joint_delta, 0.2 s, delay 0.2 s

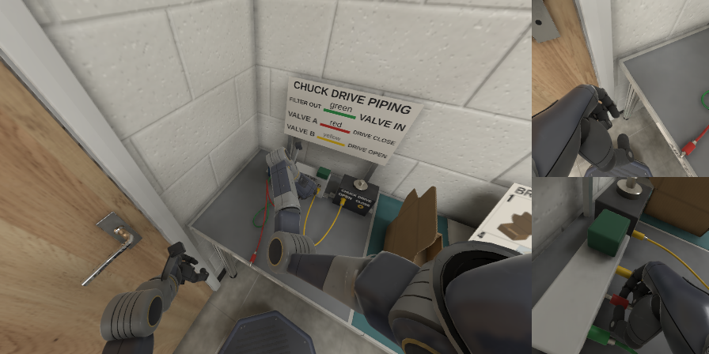R joints -26 46 42 54 -63 -95 130, 562 -273 38, 33 -13 -94, -66 -74 -13, 3, tips 18 34 106, 18 58 108, 6 45 63, -10 43 56, -22 42 51. L joints 0 -30 -7 136 -1 -72 59, 316 130 93, 13 -57 -81, -75 -59 30, 15, tips 17 -26 106, 17 -68 107, 6 -43 74, -10 -40 66, -22 -39 59. Torso joints 617. Base. Camera 109 -15 675, 65 -14 -74, -20 -98 0

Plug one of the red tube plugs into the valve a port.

R513509498484497507500497t503522487i505478485m500500501r500499500l500500500 L500501500500500499500501t500500500m500500500r500500500l500500500 B500500500
